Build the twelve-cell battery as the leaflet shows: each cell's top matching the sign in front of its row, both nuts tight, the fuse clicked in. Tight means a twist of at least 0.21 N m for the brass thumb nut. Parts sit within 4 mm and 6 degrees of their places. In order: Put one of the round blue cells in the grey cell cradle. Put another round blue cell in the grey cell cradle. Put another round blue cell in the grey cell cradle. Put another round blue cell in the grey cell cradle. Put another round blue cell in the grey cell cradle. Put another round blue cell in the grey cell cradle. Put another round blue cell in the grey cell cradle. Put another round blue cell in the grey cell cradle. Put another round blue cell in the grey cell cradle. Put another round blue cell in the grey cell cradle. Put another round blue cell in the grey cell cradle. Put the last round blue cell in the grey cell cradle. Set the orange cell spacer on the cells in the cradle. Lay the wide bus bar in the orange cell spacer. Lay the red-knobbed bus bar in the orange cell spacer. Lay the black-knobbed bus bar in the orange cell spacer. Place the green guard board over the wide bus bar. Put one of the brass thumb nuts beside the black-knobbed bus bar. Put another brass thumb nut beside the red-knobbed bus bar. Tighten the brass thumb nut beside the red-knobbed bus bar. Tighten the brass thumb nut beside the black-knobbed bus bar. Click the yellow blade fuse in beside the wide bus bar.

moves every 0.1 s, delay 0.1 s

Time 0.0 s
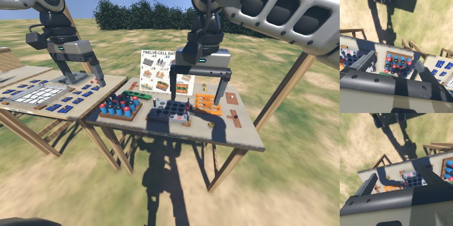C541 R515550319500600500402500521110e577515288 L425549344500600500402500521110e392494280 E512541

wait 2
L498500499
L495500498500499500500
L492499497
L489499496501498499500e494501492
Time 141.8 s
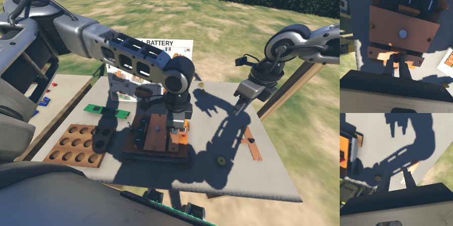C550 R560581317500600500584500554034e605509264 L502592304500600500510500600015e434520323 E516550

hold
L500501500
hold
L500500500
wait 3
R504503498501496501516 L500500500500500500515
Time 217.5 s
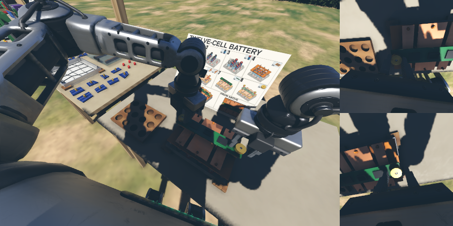C550 R550585283500600500582500443042e614516254 L509586312500600500561500421027e438522323 E516550

hold
R499500500500500500475
hold
hold
hold
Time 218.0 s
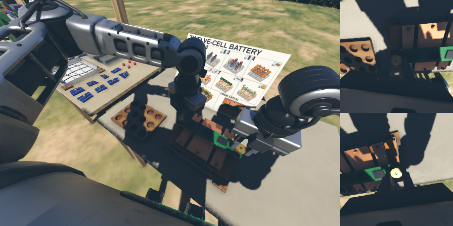C550 R550586283500600500582500443029e614516254 L509586312500600500561500420027e438522323 E516550

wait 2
R500499500500501500500 L499500500500506500500
L499500500500516500500
R500499500500501500500 L499500500500521500500
R500499500500502500500 L499500500500519500500
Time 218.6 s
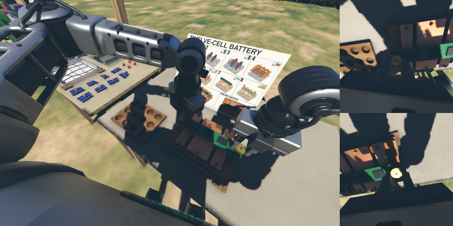C550 R550586283500600500582500443028e614516254 L509586312500600500552500415027e438522323 E516550

L500500500500513500500
L500500500500507500500
hold
hold
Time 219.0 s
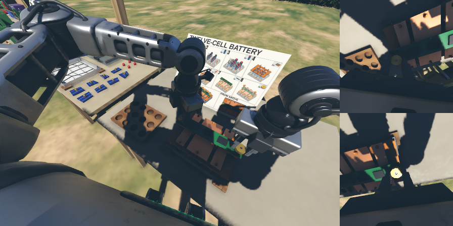C550 R550586283500600500581500442028e614516254 L509586312500600500536500407027e438523323 E516550

hold
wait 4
R500499500500500500515
R500499500500500500509
R500499500500496500500
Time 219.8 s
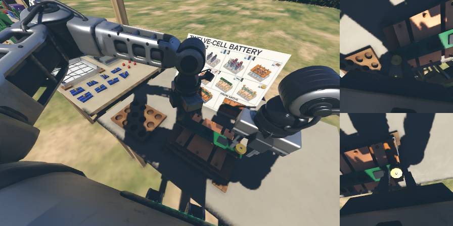C550 R550586283500600500581500442043e614516254 L509586312500600500535500406027e438523323 E516550

R500500500500492500500 L500500500500503500500
R500500500500491500500 L500500500500512500500e500497500
R500500500500491500480 L500500500500521500500
L500500500500521500500
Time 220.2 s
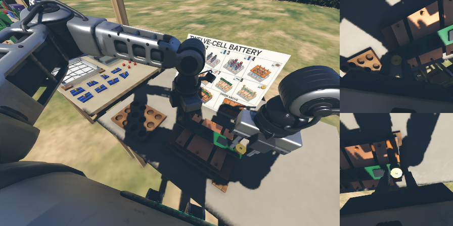C550 R550586283500600500587500451027e614517254 L509586312500600500525500403028e438523323 E516550

L500500500500517500500
L500500500500510500500
hold
R500501500500501500500
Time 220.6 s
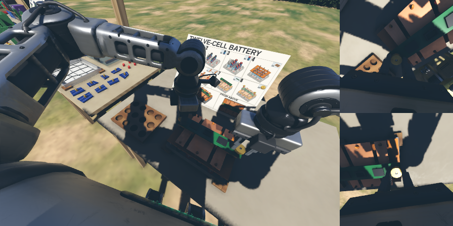C550 R550586284500600500588500453027e615517254 L509586312500600500506500400029e438523324 E516550

hold
hold
R500501500500511500500 L500500500500501500515
R500501500500521500500 L500500500500501500513
R500501500500523500500e498497501
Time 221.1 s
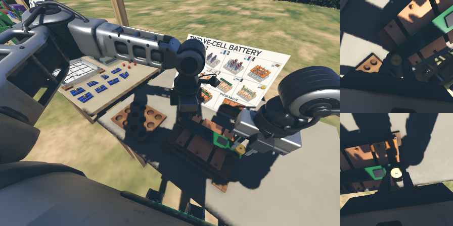C550 R550586284500600500583500444027e615517254 L509586312500600500505500400043e438523324 E516550

R500501500500523500500
R500501500500519500500
R500501500500514500500
R500501500500509500500
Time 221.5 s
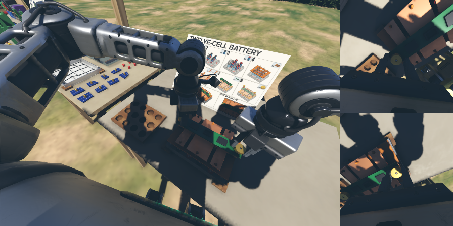C550 R550586284500600500563500422027e614516254 L509586312500600500505500400042e438523324 E516550

hold
hold
L500500500500500500475
hold
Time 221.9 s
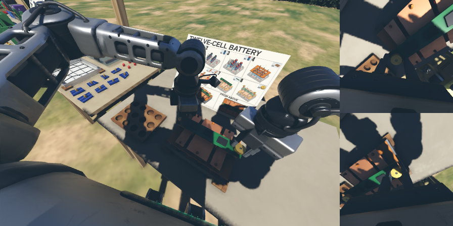C550 R550586283500600500559500419027e614516254 L509586312500600500505500400037e438523324 E516550

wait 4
R500501500500502501500
R500501500500511501500
R500500500500521500500 L500500500500501500500
R500500500500521500500
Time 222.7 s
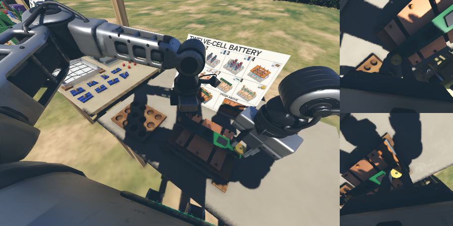C550 R550586283500600500556500417027e614516254 L509586312500600500505500400029e438523324 E516550

R500500500500516500500 L500500500500502500500
R500500500500510500500
hold
hold
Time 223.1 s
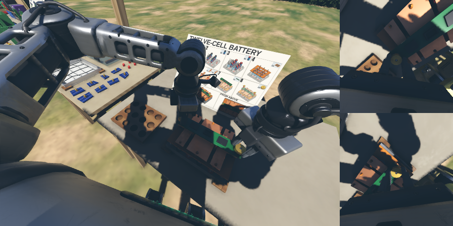C550 R550586283500600500533500406028e614516254 L509586312500600500504500400029e438523324 E516550

hold
hold
R500501500
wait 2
L500500500500501500514
L500500500500499500508
L500500500500489500500
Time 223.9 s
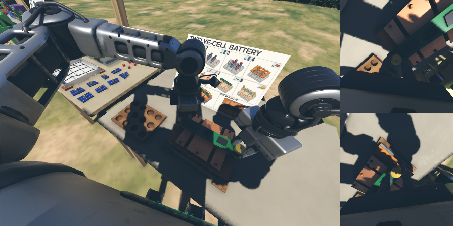C550 R550586283500600500533500405027e614516254 L509586312500600500504500400037e438523324 E516550

L500500500500477500500
L500500500500465500500e501495499
Re499496500 L500500500500455500500
L500499500500451500500
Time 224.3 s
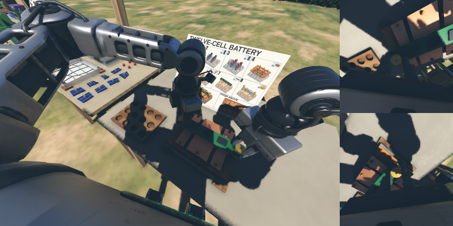C550 R550585283500600500532500405027e614516254 L509586312500600500536500407037e438522323 E516550

L499500500500452500500
L500501500499460500500
L500500500499471500480
L500499500500484500500
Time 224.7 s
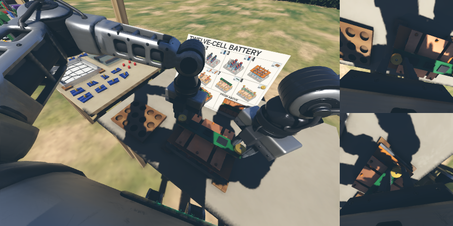C550 R550586283500600500532500405027e614515254 L509586312500600500587500451037e438521323 E516550

R501501500500503500500
R501501500500511500500
R500501500500521500500 L500500501500500500500
R500501500500522500500 L500500501500501500500
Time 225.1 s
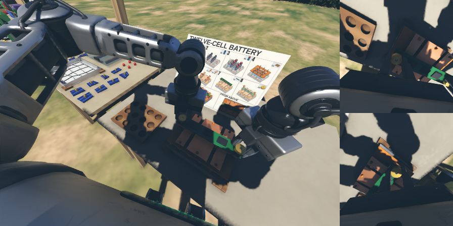C550 R550586283500600500527500404028e614515254 L509586312500600500593500464028e438521323 E516550

R500501500500517500500
R500501500499509500500
hold
R500501500500501500500
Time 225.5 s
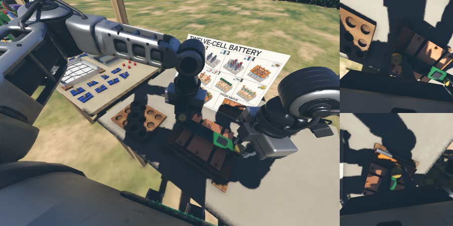C550 R550586283500600500504500400030e614515255 L509586312500600500593499463028e438521323 E516550

hold
hold
L500500501500501500515
L500500501500500500509
L500500501500496500500
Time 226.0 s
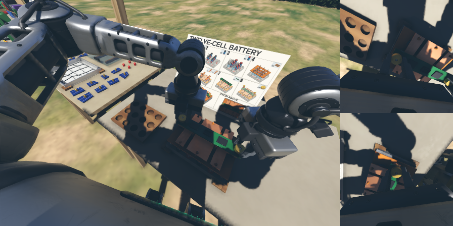C550 R550586283500600500503500400029e614515255 L509586312500600500593499462028e438522323 E516550

R500501500500501500514 L500500499500493500500
R500501500500501500513 L500500499500492500500
L500500500500492500480
L500500500500495500500
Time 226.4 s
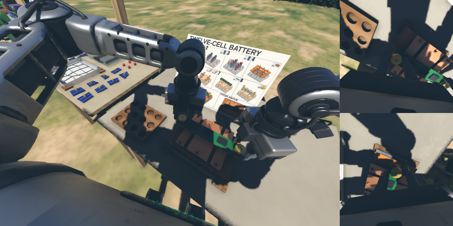C550 R550586283500600500502500400042e614515255 L509586312501600500596499472029e438522323 E516550

hold
hold
L500500500500500500500
L500500500500501500500
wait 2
L500500500500501500515
L500500500500499500508
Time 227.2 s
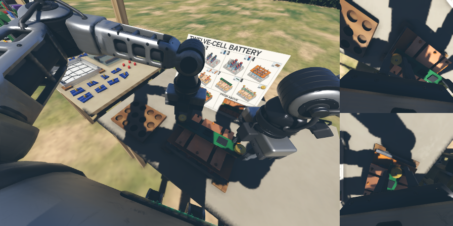C550 R550586283500600500502500400042e614515255 L509586312501600500597499474033e438522323 E516550

L500500500500490500500
L500500500500480500500e502494499
L500500500500475500500
L500500500500476500480
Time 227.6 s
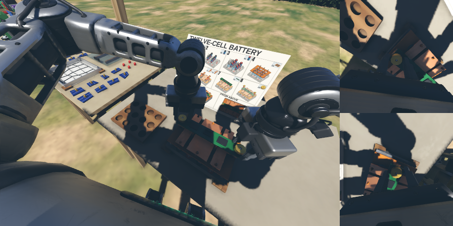C550 R550586283500600500502500400042e614515254 L509586312500600500599500489037e438520323 E516550

L500500500500486501500
hold
L500500500500500500500
hold
L500500500500501500500
L500500500500502500500
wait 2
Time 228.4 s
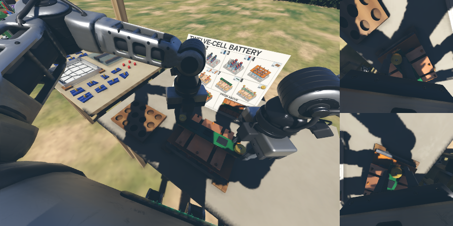C550 R550586283500600500502500400042e614515255 L509586312500600500599500511029e438520323 E516550

L500500500500502500515
L500500500500500500509
L500500500500491500500
L500500500500483500500
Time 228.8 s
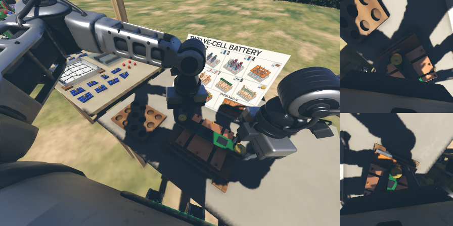C550 R550586283500600500502500400042e614515254 L509586312500600500599500513038e438520323 E516550

L500500500500479500500
L500500500500479500480
L500500500500487500500
hold
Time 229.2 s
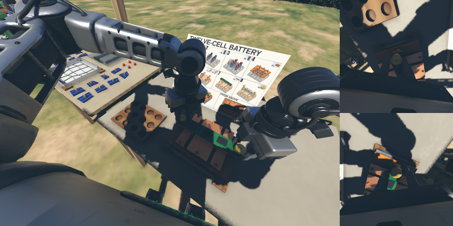C550 R550586283500600500502500400042e614515254 L509586312500600500591500541029e438520323 E516550

hold
L500500500500500500500
L500500500500501500500
hold
L500500500500501500500
hold
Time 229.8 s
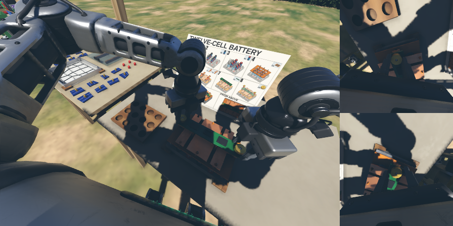C550 R550586283500600500502500400042e614515255 L509586312500600500591500542028e438520323 E516550

hold
L500500500500500500514
L500500500500500500509
L500500500500496500500
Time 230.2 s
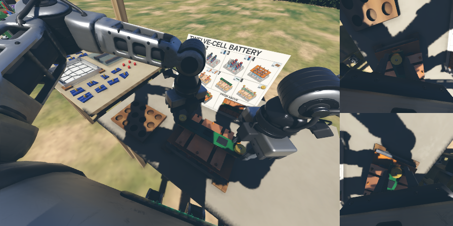C550 R550586283500600500502500400042e614515255 L509586312500600500591500541040e438520323 E516550

L500500500500491500500
L500500500500489500500
L500500500500490500480e501495499
L500500500500494500500
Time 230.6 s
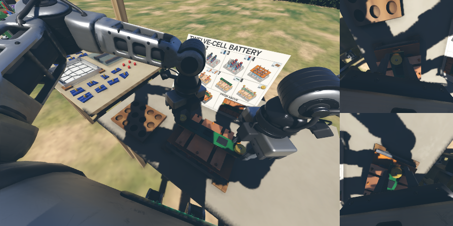C550 R550586283500600500502500400042e614515255 L509586312500600500585500553029e438520323 E516550

hold
hold
L500500500500500500500
hold
L500500500500501500500
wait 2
L500500500500501500514
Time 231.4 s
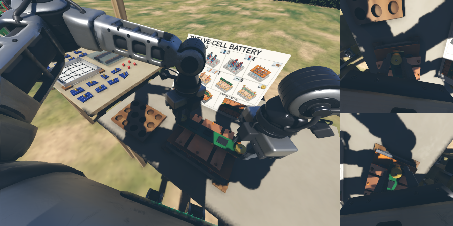C550 R550586283500600500502500400042e614515254 L509586312500600500584500555029e439518323 E516550

L500500500500499500508
L500500500500490500500
L500500500500480500500
L500500500500475500500
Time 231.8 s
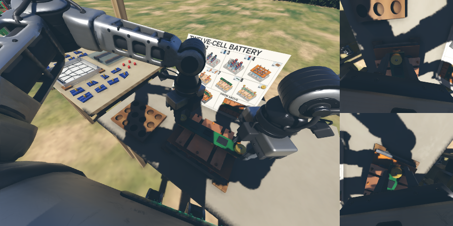C550 R550586283500600500502500400042e614515254 L509586312500600500577500563037e439518323 E516550

L500500500500476500480
L500500500500486500500
hold
hold
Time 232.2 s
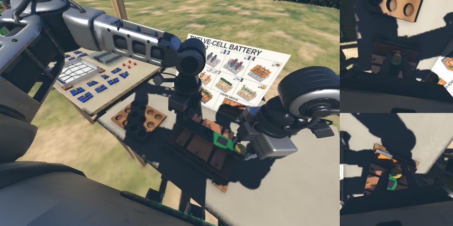C550 R550586283500600500502500400042e614515254 L509586312500600500557500582028e439518323 E516550

L500500500500501500500
hold
L500500500500502500500
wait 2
L500500500500502500514
L500500500500501500509
L500500500500496500500
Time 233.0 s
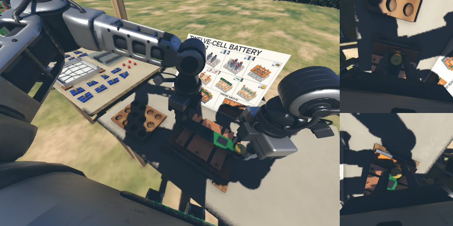C550 R550586283500600500502500400042e614515254 L509586312500600500558500581042e439518323 E516550

L500500500500491500500
L500500500500490500500
L500500500500490500475
hold
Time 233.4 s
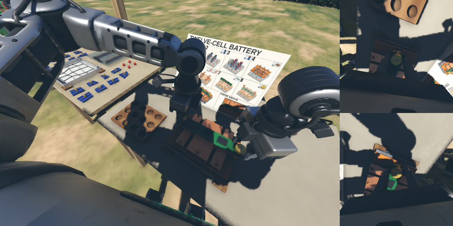C550 R550586283500600500502500400042e614515254 L509586312500600500548500588028e439518323 E516550

L500500500500498500500
hold
hold
L500500500500500500500
L500500500500501500500
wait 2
L500500500500511500500e500498500
L500500500500520500500
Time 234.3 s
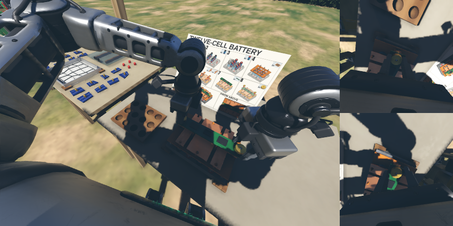C550 R550586283500600500502500400042e614515254 L509586312500600500546500589027e439518323 E516550

L500500500500524500500
L500500500500524500500
L500500500500520500500
L500500500500515500500
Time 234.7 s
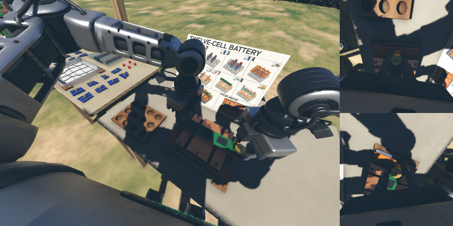C550 R550586283500600500502500400042e614515255 L509586312500600500573500568030e439519323 E516550

L500500500500508500500
hold
L500500500500501500500
hold
L500500500500501500514
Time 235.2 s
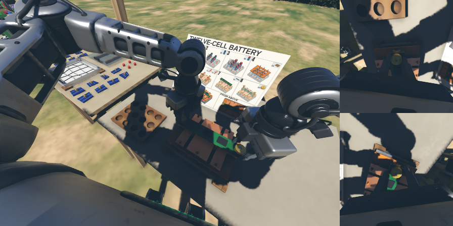C550 R550586283500600500502500400042e614515255 L509586312500600500580500560029e438520323 E516550

L500500500500500500513
hold
hold
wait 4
R500492500 L500491500
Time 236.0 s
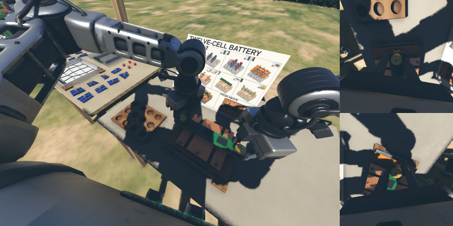C550 R550586283500600500502500400042e614515255 L509586312500600500580500560042e438520323 E516550

R503484502500498500500 L496482501e495488497
R516486511500492500500 L480480504500495500500e477488495
R530492521500485500508 L463482508500490500500e460491491
R538499528500480500500 L453486511500487500500e450496487
